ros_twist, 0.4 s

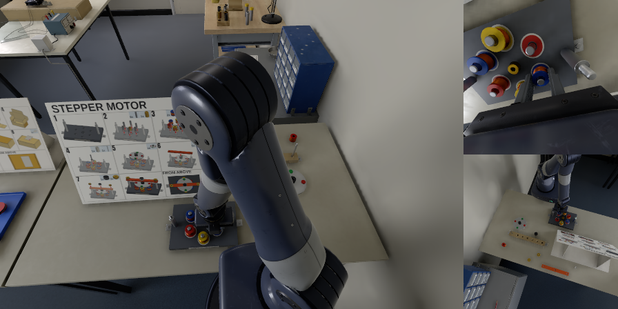R 246 187 43, 0 -1 -100, 0 -100 1, 30. Base. Head -3 53. Camera 15 150 758, 60 -4 -80, -6 -100 0

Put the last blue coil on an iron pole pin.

twist: {linear: {x: 0.001, y: 0.000, z: 0.001}, angular: {x: 0.00, y: 0.00, z: 0.00}}
gripper: {position: 0.045}
cmd_vel: {linear: {x: 0.000, y: 0.000}, angular: {z: 0.000}}
head: {pan: 0.00, tilt: 0.00}
